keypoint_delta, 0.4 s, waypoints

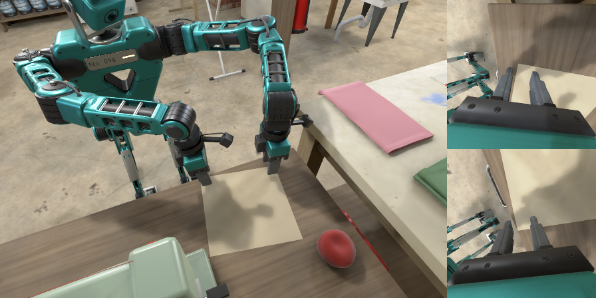R -79 547 385, 15 99 2, 17 0 -99, 34. L 104 550 418, 0 100 0, 17 0 -98, 34. Camera 1355, -4 75 66, 100 5 0

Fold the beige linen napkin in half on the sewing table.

R501510501500500499500500499 L500512501499499499499499499
